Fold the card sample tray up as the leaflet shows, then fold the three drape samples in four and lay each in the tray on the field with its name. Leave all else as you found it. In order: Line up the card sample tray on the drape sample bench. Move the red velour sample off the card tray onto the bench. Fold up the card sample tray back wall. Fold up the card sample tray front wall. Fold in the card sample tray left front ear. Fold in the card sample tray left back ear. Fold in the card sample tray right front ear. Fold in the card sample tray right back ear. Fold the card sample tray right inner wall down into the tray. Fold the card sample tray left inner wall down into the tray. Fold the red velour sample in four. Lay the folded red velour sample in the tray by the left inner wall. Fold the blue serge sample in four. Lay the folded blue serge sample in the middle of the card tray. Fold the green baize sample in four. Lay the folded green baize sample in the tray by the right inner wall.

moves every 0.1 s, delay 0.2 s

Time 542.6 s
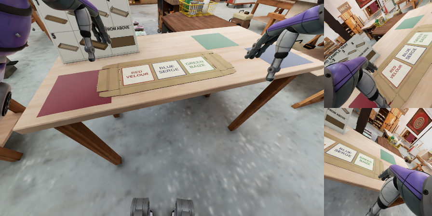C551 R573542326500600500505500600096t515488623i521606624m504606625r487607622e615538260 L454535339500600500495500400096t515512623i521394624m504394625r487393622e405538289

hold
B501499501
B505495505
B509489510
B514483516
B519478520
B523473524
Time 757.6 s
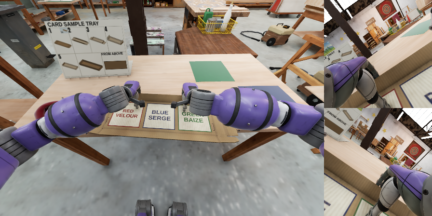C551 R529599347501594533506467594059t516487622i520563626m503559627r487563622e597553279 L471599350503594533493533406061t516510623i517432626m503436628r486431623e401568274

Ri500494498r500495498 Li499503499
Ri500493498r501494498
Ri500497499m501498498r500496499 Li499503499
Ri500487496m501488494r501488495 Lr501505499
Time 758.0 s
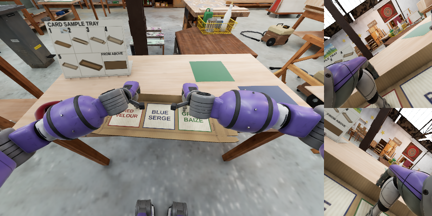C551 R529598346502594535507465593058t515487622i521561626m503559627r487562622e598554279 L471598350504593536493536407059t516509623i516433625m503437628r486432623e401568273

Ri500487495 Lr501507498
hold
Rt502507502i500493497m501493496r501493497 Lm500503499r501505498
Ri500495498m501495497 Lm500504499r501505498
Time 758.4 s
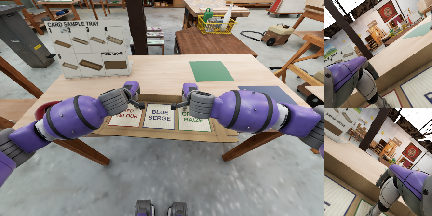C551 R529598347502593536507464593054t515486622i521556624m504555625r487558621e598554279 L471598350504593536493536407057t516509623i516435625m503439628r487435623e401568273

Rr500495498 Lm501505499r501505498
Rt502507502 Lt501498501m501505499
L500510500m501505499
Lm500505498
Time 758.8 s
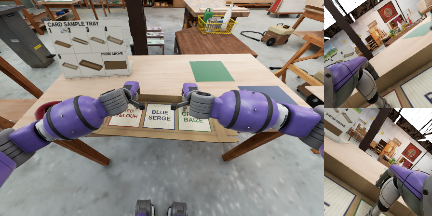C551 R529598347502593536506464593053t516486622i522555624m505554625r487556620e598554279 L470598350504593537493537407056t516510623i516437624m504441627r488438621e401568273

hold
hold
Li503508499m501509495r501512495
Li503513496m502512494
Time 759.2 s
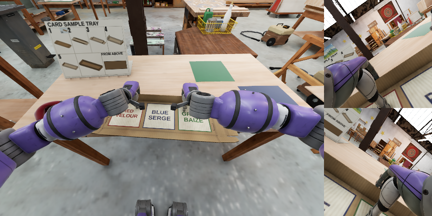C551 R529598347502593536506464593053t516486622i522554624m505554624r487556620e598554279 L470598350504593537493537407056t516510623i516437624m503442627r488438621e401568273

Li503513496
Ri500495498r501496498 Li502512495
R500509499503500499500i500494498r501495497 Li501512494
Rt502505501i499494497m500496497r501494497 Li500512494
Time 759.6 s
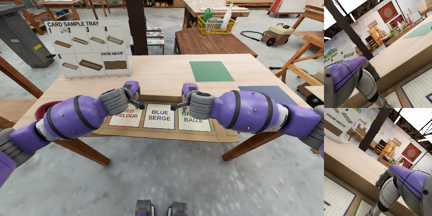C551 R529598346502593536506464593050t516487622i522552623m505551623r487553619e598554279 L470598351503593537493537407049t517512623i520447622m505448625r488445619e401568273

Rt502504501i499494497m500495497r501494497 Li500512494
Rt502503501i499494497m500495497r501494497
Rt502502501i500494497m500495497
Lm500504497r500503498
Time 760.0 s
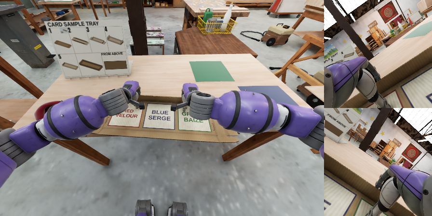C551 R529598346502593537506463593046t516487622i521548621m504548621r488549617e598554279 L470598351503593537494537407046t517511623i522451620m505451623r488448617e401568273

Lm500506496r500505497
Lm500507496r501506496
Lm500507496r501507496
Ri499496498m500497498r500497498
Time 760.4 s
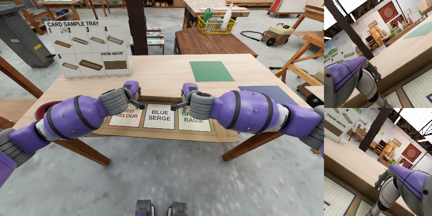C551 R529598346502593537506463593045t516486622i522546620m504546620r488547616e598554279 L470598351503593537494537407044t517512623i522452620m505452622r488450616e401568273

Ri498494497m501495497r501495497
Ri498493496m501494496r501494496
Rt502502501i498493496m500494496r501494496
Ri498494496m500495496r501495496
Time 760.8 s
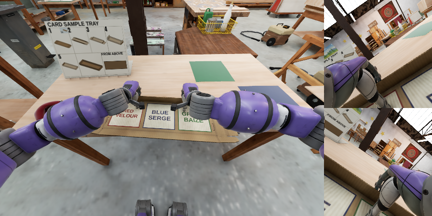C551 R529598346502593537506463593042t516486622i521544619m505544619r489544614e598554279 L470598351503593537494537407042t517511623i522455619m506455621r489453615e401568273

Rt502501501i498494496r501495496
hold
Li499506497m499504497r500504497
Ri499499498m500498497r500495495 Li498507496m499506496r501506496
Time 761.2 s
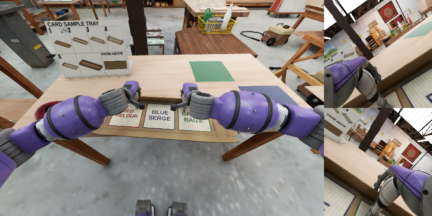C551 R529598347502593537506463593040t516486622i522541618m505542617r490542612e598554279 L470598350503593537494537407041t517511623i521455618m506455621r489454614e401568273

Ri500500499m500497496r500492493 Li497507495m499507495r501507495
Ri500502499m500498497 Li496507495r501507495
Ri500501499r500494495 Li496507495m499506495
Rt502500500i499498497r500496496 Li496507495
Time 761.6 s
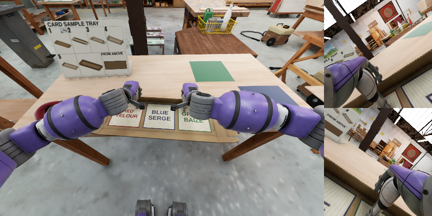C551 R529598347502593537506463593040t515486622i521541616m505540614r490539610e598554279 L470598351503593537494537407038t517511623i522458617m505458619r490457612e401568273

Ri499496496m500498497r500496497
Rt502499500i500495496
hold
hold
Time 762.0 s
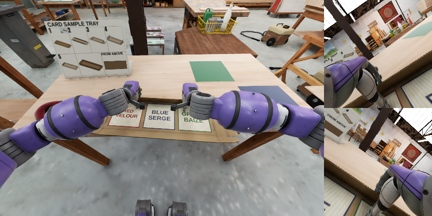C551 R529598346502593537506463593038t516486622i520539613m505539612r490538609e598554279 L470598351504593537493537407037t516511623i521460616m505459617r489459611e401568273

Ri500497496
Rm500499498
hold
Ri500499499m500499498
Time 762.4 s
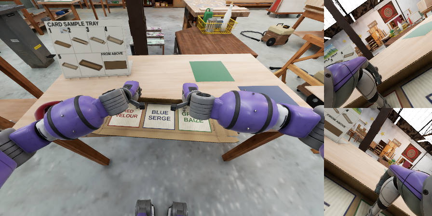C551 R529598347502593537506463593037t516486622i520538611m505538611r490537608e598554279 L471598351503593537493537407036t516511623i521460616m505460617r489459610e401568273

Rm500499498r500497497 Li499501498m500500498r501505494
Rm499499497r500496496 Li499500498r501507493
Lm500500498
hold
hold
